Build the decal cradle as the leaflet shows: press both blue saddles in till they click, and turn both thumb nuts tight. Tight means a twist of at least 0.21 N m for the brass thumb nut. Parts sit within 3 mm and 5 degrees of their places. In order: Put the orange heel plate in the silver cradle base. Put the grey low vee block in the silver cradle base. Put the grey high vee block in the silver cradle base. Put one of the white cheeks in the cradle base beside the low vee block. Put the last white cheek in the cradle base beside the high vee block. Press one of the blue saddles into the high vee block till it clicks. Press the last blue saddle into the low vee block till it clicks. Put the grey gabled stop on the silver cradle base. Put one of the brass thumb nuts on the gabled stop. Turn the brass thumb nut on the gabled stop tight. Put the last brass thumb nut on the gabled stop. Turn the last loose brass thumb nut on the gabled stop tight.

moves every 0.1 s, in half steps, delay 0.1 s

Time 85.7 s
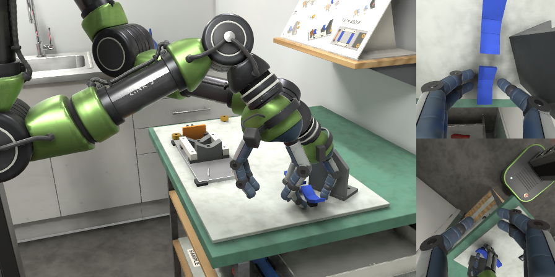C521 R517582398500600500408500540038t500472645i512527647m488527647e421551384 L548614446508600503596491528038t500528646i512473647m488473647e450538474

Lt500495500i500505500m500504500
Lt500494500i500506500m500505500
Lt500494500m500505500
Lt500494500i500506500m500505500
Lt500494500i500506500m500505500
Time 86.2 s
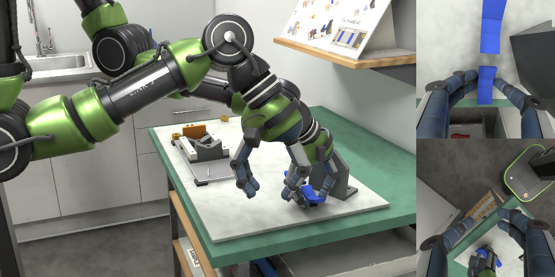C521 R517582398500600500408500540038t500472645i512527647m488527647e421551384 L548614446508600503596491528027t500522646i512478647m488477647e450538474

Lt500494500i500506500m500505500
Lt500499500i500501500m500505500
Lt500495498i500504498m500503499
Lt500487495i500511496m500509497
Lt500479490i500516493m500514494
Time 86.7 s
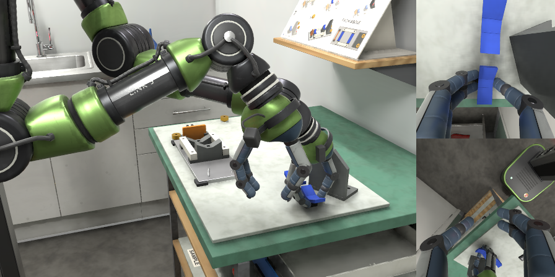C521 R517582398500600500408500540038t500472645i512527647m488527647e421551384 L548614446508600503596491528020t500518646i512482647m488481647e450538474

Lt500478489i500518493m500516493
Lt500479490m500516494
Lt500480491
hold
L497494501
L497472501
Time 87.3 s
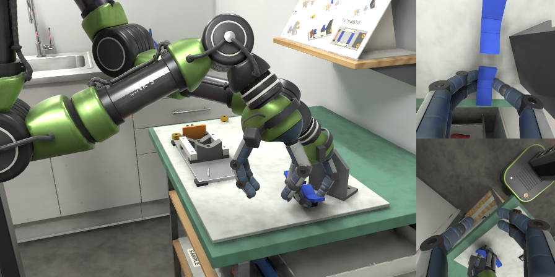C521 R517582398500600500408500540038t500472645i512527647m488527647e421551384 L548614446508600503596491528017t500517645i512482646m488482646e450538474

L497444503500498500500
L490412512500492500500
L476394528500484500500
L453400556501468498500
L431422583501454498500
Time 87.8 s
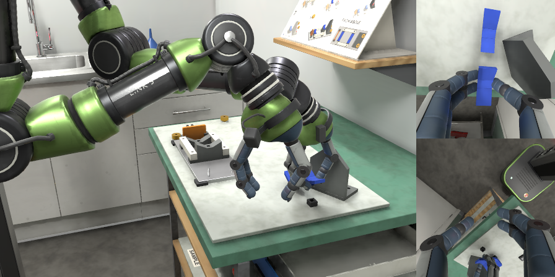C521 R517582397500600500408500540038t500472645i512527647m488527647e421551384 L547602448509600503594491532017t500517645i512482646m488482646e447540476

L413456607501442498500
L402482622500434500500
L397498631502430501500
L396502635502430501500
L400502634504430499500
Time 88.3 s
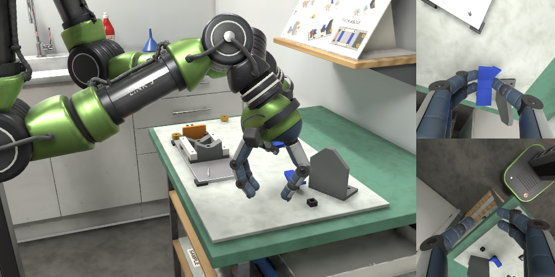C521 R517581398500600500408500540038t500472645i512527647m488527647e421551384 L528592473508599506570490571017t500516645i512482646m488482646e428549486

L403504633504428499500
L404504629504428501500
L402506628504428501500
L401504626504428501500
L400504623504430501500
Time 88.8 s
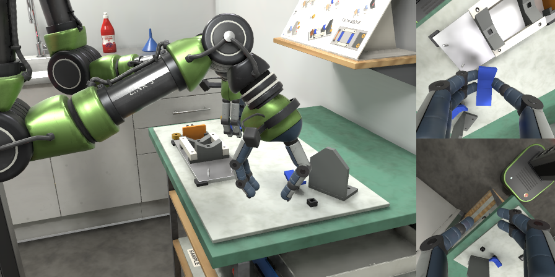C521 R517581398500600500408500540038t500472645i512527647m488527647e421551384 L507593501504599511525489596017t500516645i512482646m488482646e415552492

L405510621504430501500
L411520614504434501500
L429542591504448501500
L450562564504464501500
L469572536503478503500
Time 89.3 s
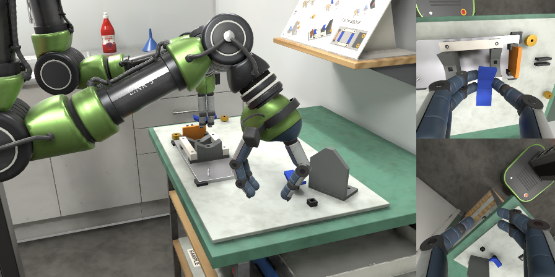C521 R517581398500600500408500540038t500472645i512527647m488527647e421551384 L490596523498599512483488598017t500516645i512482646m488482646e408552494

L484564518
L493542508
hold
hold
hold
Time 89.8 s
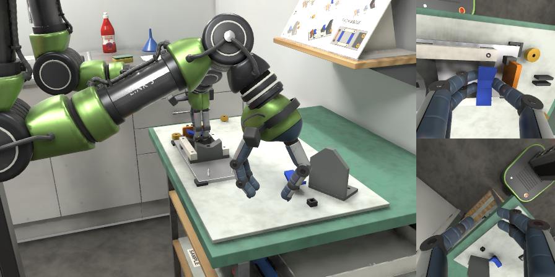C521 R517581398500600500408500540038t500472645i512527647m488527647e421551384 L486608528496599513473486595017t500516645i512482646m488482646e407552494

hold
Lt500481492i500518493m500517493
hold
L499500497
hold
hold
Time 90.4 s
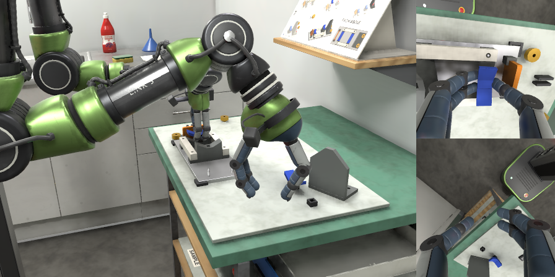C521 R517581398500600500408500540038t500472645i512527647m488527647e421551384 L486608528496599513474486595017t500517645i512483646m488482646e407552494

hold
L498500499
L497504501506498502500
L499506504511496506500
L499506504511496506500
hold
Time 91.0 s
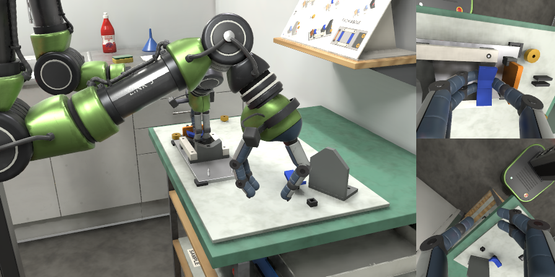C521 R517581398500600500408500540038t500472645i512527647m488527647e421551384 L486609528493598518472481594017t500517645i512483646m488482646e409552494

L497504501
L497504501
L497506501
L497510501
L497512501
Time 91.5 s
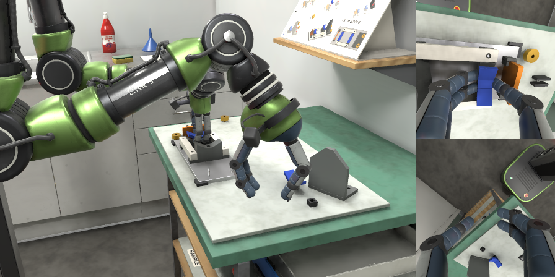C521 R517581398500600500408500540038t500472645i512527647m488527647e421551384 L486609528493598519472480594016t500516645i512483646m488483645e409552494

L497498501i500513496m500511497
L496496507t500497499i500510497m500508498
Lt500498499
Li500509496m500507497
hold
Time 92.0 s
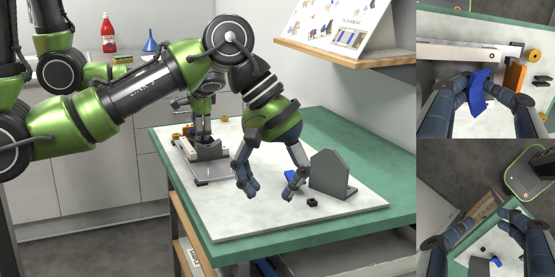C521 R518582397500600500408500540038t500472645i512527647m488527647e421551384 L487610527493598518472481594000t500500638i512489645m488489644e409552494

hold
L495496509
L495494509
hold
L494496506
hold
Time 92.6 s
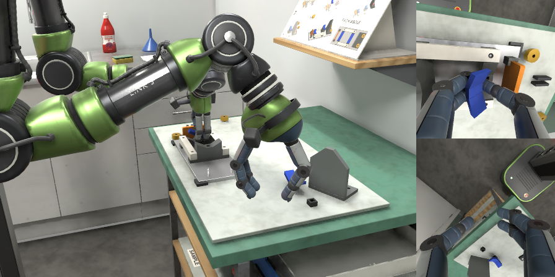C521 R517582397500600500408500540038t500472645i512527647m488527647e421551384 L486609528493598518472481594000t500499638i512489645m488489644e409552494

hold
hold
Lt500488495i500506501m500507501
Li500507501
Lt500488495
Lt500487492i500507500m500507500
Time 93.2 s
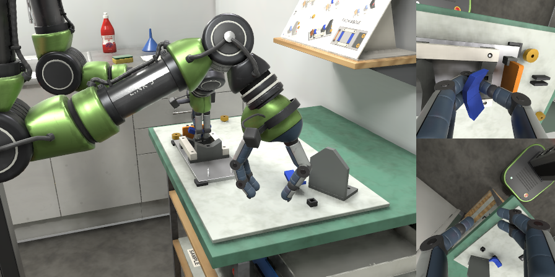C521 R517582397500600500408500540038t500472645i512527647m488527647e421551384 L486608528493598518472481594000t500493636i512487648m488487648e409552494

Lt500486490i500510498
L496502505t500485487i500512496m500510498
hold
hold
Lt500503501m500508498
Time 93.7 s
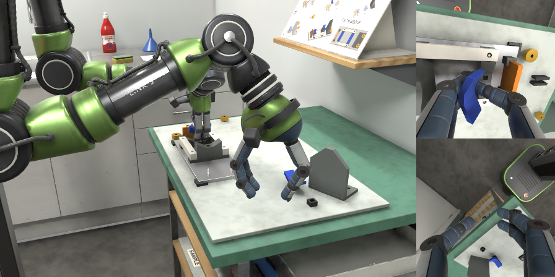C521 R517582397500600500408500540038t500472645i512527647m488527647e421551384 L486608528493598518472481594000t500486632i512488649m488487649e409552494

Lt500505502
Lt500506502
Lm500507498
Lt500501500m500506498
Lt500499500m500504499
R494504511506504502500t500505500i500495500m500494500 L496500507
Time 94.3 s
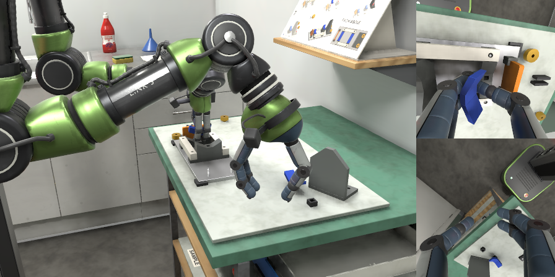C521 R517582397500600500408500540038t500472645i512527647m488527647e421551384 L486608528493598518472481594000t500490633i512489648m488489648e409552494

R489514528515512507500 L496498505
R486526550527522513500t500505500i500495500m500494500 L496494505504500501500
R485536573540534519500t500505500i500495500m500495500 L496490501506500502500
R489540593551544525500t500505499i500496499m500495499 L496484501508500502500
R494538609555554530500t500502500i500497500m500498500 L498476499510500503500t500499500
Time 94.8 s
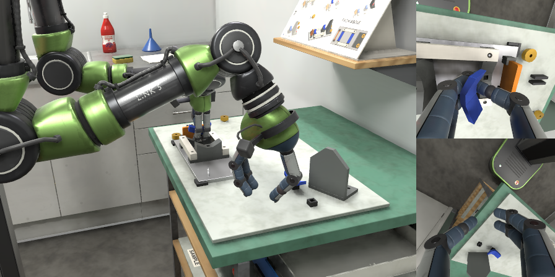C521 R515587407493598518416484552025t500478645i512521647m488520647e423551385 L486607528492598520472479594000t500490633i512489648m488489649e409552494

R501528616557560533500t500504499i500496499m500496499 L497472501510500503500i500508497
R503514616555564537500t500500501i500500501m500501500 L498468499510500503500i500503498
R510502612552566540500m500501500 L499468497510502503500t500498499i500502499m500503499
R520494609549568543500i500501500 L500468494510504503500m500504499
R531488607544568546500t500499500 L505468491510508501500
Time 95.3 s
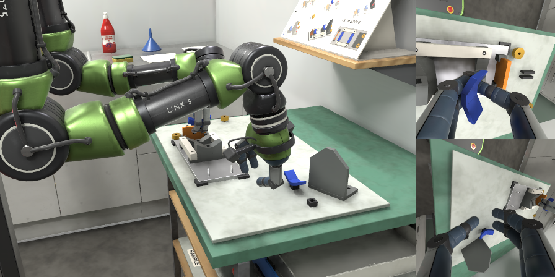C521 R516591433488579560454442567021t500480646i512519647m488519647e432552387 L486601528490596527473472592000t500490634i512491647m488490648e410552494

R540486605540568546500 L511470487510516501500
R548480599537568550500 L518474483510524501500
R552478592534568553500 L525480481510532503500
R553474584528568557500 L530486478508536501500
R554472580523568560500 L533490477506540500500
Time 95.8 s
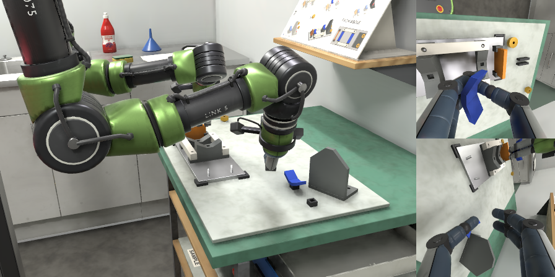C521 R526587455501556583514418556022t500480646i512519646m488519647e445552391 L490596525494594535488465593000t500490634i512491647m488490649e409552494

R551472577520566563500 L533492477507542498500
R550476573517564564500 L533492475507542498500
R546480567512562567500 L534494473507542498500
R545482563508560572500 L533492470505544497500
R539484556503558575500 L532492472505544497500
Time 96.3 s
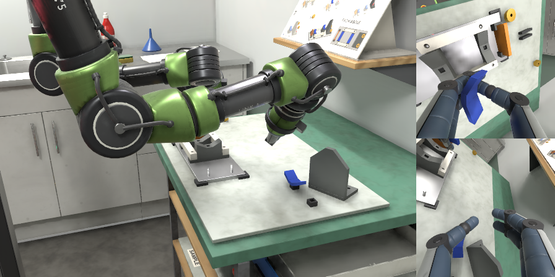C521 R539582473519551584576438521022t500480646i512519646m488519647e461548398 L499594519507591540520459589000t500490634i512491647m488490649e406552494

R530488551500556578500 L530492472505544497500
R521492545497554581500 L531492474506542496500
R513494538497552583500 L531492474506542496500
R507496532494548584500 L531492474506542496500
R498500527491544587500 L531490474504544495500
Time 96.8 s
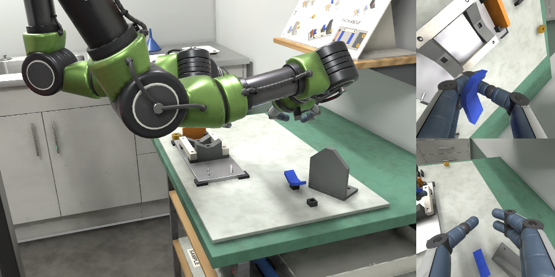C521 R544580482516564575599493484022t500480646i512519646m488519647e473543404 L507593513522589539546455577000t500490634i512491647m488490649e401552495

R489500522488542589500 L532488472504544495500
R482502517488538591500 L534490471504542495500
R473502512485536592500 L534490471504542493500
R470500507485534594500 L534490473504542493500
R466500502485532594500 L531492474502540494500
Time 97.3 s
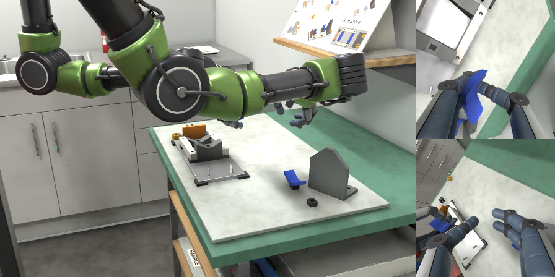C521 R540581486489574567573551455022t500480646i512519646m488519647e480539407 L515591507537587532566451557000t500490634i512491647m488490649e398552495

R463498499486530596500 L528492478502536494500
R462496494488526597500 L523494482502530494500
R463494492487524599500 L515496486501522496500
R468494488489522595500 L509496490501514498500
R469494484491520587500 L504498495501508498500
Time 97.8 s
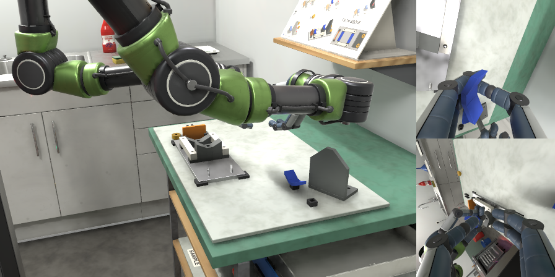C521 R532581485455561565519578440022t500480646i512519646m488519647e483538407 L520590503544586526575449543000t500490634i512491647m488490649e396552495

R476494484494516572500 L501498498
R481496488496512553500
R488496492497506535500
hold
hold
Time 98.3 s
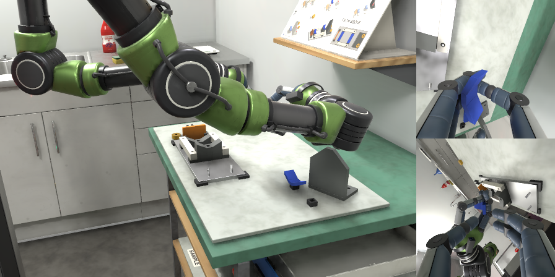C521 R528579483438539568478574437022t500480646i512519646m488519647e483538406 L520589503546585525575448541000t500490634i512491647m488490649e396552495

hold
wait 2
R496498499
R497498497
hold
hold
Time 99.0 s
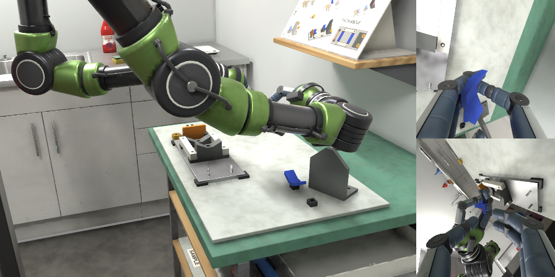C521 R528579483438539568477574437022t500480646i512519646m488519647e483538406 L520590503546585525575448541000t500490634i512491647m488490649e396552495

hold
R491502510
R483506520499502502500
R474512529497502503500
R470514535
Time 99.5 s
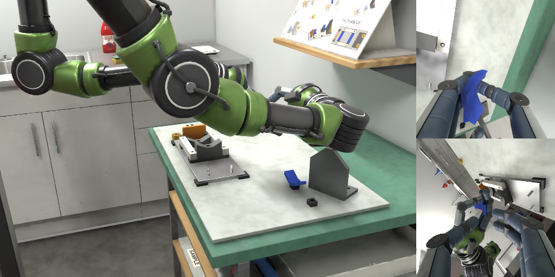C521 R527580485438539568477574437022t500480646i512519646m488519647e483538406 L520590503546585525575448541000t500490634i512491647m488490649e396552495

R470514535499500502500
R471512531
R476510524
R480508517
R484506512
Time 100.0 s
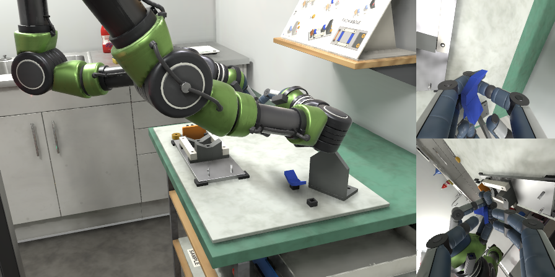C521 R521583492438539568476573436022t500480646i512519646m488519647e480539409 L520590503546585525575448541000t500490634i512491647m488490649e396552495

R486502510
R489502507
R494500506
hold
hold
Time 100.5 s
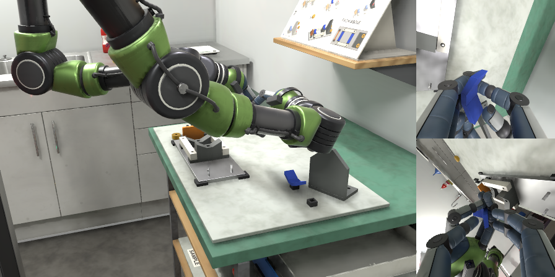C521 R519584494438539568476573436022t500480646i512519646m488519647e479539409 L520590503546585525575448541000t500490634i512491647m488490649e396552495

hold
R499500497
R499502496
hold
hold
hold
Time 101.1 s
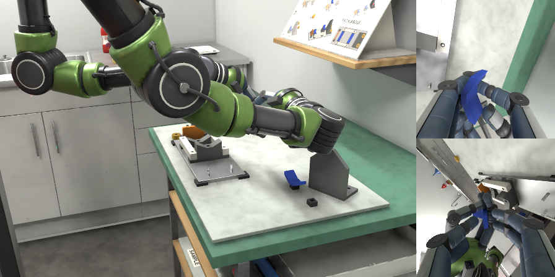C521 R519584493438539568476573436022t500480646i512519646m488519647e479539409 L520590503546585525575448541000t500490634i512491647m488490649e396552495

Rt500504500i500497500m500496500
Rt500505500i500496500m500495500
Rt500505500m500495500
Rt500505500i500496500m500495500
Rt500505500i500496500m500495500
Rt500505500i500496500m500495500
Rt500505500i500496500m500495500
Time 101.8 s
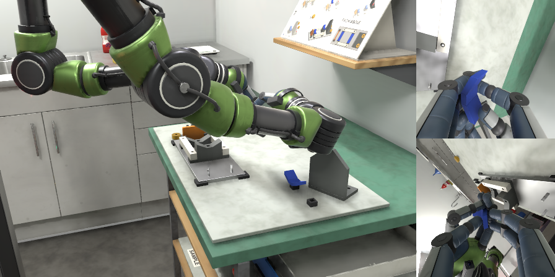C521 R519584493438539568476573436009t500487646i512514646m488513647e479539409 L520590503546585525575448541000t500490634i512491647m488490649e396552495

Rt500503500i500496500m500495500
Rt500500499i500496501m500500499
Rt500504498i500499499m500497498
Rt500510496i500496498m500493497
Rt500515494i500493496m500489496
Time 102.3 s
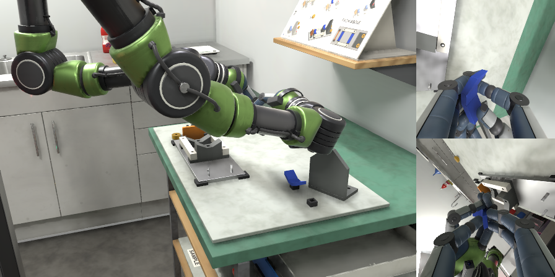C521 R519584493438539568476573436004t500488646i512510647m488510647e479539409 L520590503546585525575448541000t500490634i512491647m488490649e396552495

Rt500515493i500490495m500488495
Rt500513494
hold
Ri500490496 Lt500499499i500501499m500502499
Lt500501500i500501500m500501500
Lt500502500i500498500m500498500
Lt500503501i500497500m500497500
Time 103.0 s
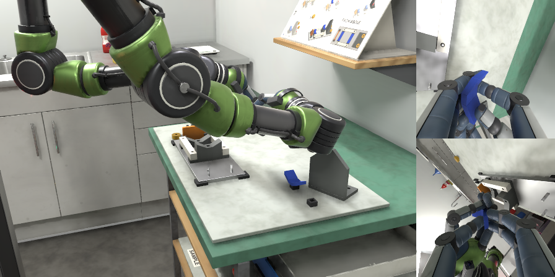C521 R519584493438539568476573436002t500491645i512510646m488510647e479539409 L520590503546585525575448541000t500490634i512491647m488490649e396552495

Lt500504501i500495500m500496500
Lt500513505i500491499m500490499
Lt500522509i500483499m500484498
Lt500534510i500478498m500475496
Lt500529508i500482500m500483499
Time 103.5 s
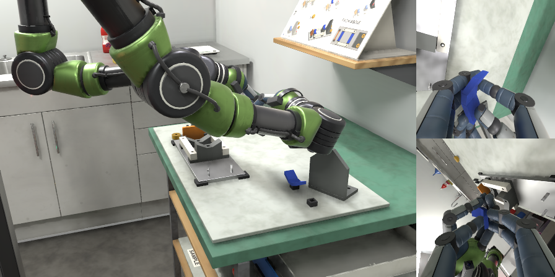C521 R519584493438539568476573436002t500491645i512510646m488510647e479539409 L520590503546586525575448541001t500501637i512483647m488482648e396552495

Lt500521504i500491500m500492500
hold
Lt500505500
L496498499t500503500
L495496496m500501500
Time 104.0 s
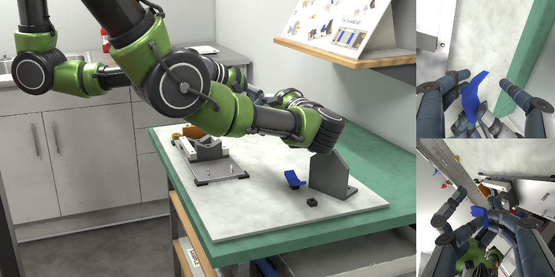C521 R519584493438539568476573436002t500491645i512510646m488510647e479539409 L520590503546585525575448541048t500532645i512467646m488467647e396552495

L489494494499500502500
L486492491497500503500
L482490490495500509500
L482490492490500518500
L483488493487500527500
